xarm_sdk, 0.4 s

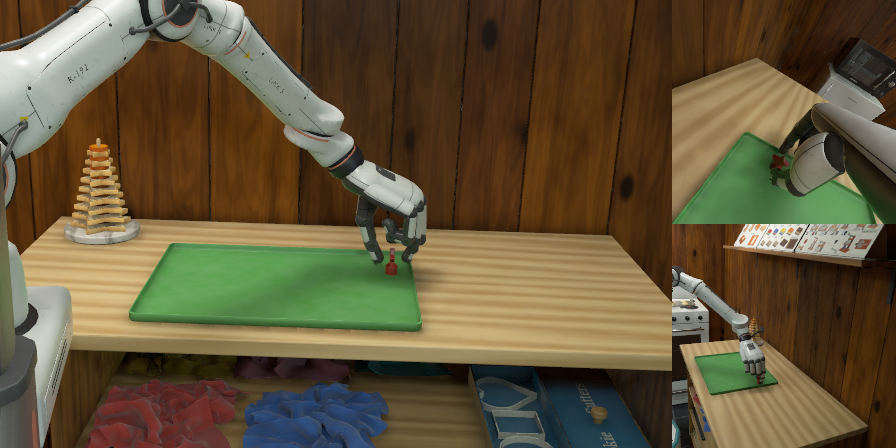R 561 -629 43, 13 -8 -99, -17 -98 6, 16, tips 21 39 177, 22 91 178, 9 62 105, -14 57 93, -30 55 84. Base. Camera -947 -254 573, 94 -17 -29, -17 -99 3
arm.set_servo_cartesian([560.5, -629.1, 43.4, 176.5, -8.2, -9.4])
arm.set_gripper_position(102)
arm.move_thumb(21.4, 39.2, 176.9)
arm.move_index(22.0, 91.4, 178.2)
arm.move_middle(8.9, 62.2, 105.2)
arm.move_ring(-14.4, 57.0, 93.3)
arm.move_little(-29.7, 55.4, 84.4)
base.move(0.0, 0.0, 0.0)

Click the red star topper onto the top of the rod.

arm.set_gripper_position(27)
arm.move_thumb(21.5, 46.4, 176.7)
arm.move_index(22.2, 82.7, 178.2)
arm.move_middle(8.8, 62.6, 105.7)
arm.move_ring(-14.7, 57.1, 93.4)
arm.move_little(-29.2, 55.4, 84.6)
base.move(-0.2, 0.0, 0.0)
